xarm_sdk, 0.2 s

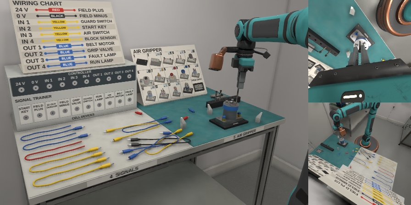R 585 -50 172, 0 0 -100, -99 15 0, 9. Base. Camera -397 497 485, 92 -17 -35, -17 -98 2
arm.set_servo_cartesian([585.2, -49.9, 172.2, -179.8, -0.1, -98.7])
arm.set_gripper_position(68)
base.move(0.0, 0.0, 0.0)

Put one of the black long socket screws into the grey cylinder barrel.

arm.set_servo_cartesian([585.3, -48.9, 169.7, -179.8, -0.1, -98.7])
arm.set_gripper_position(2)
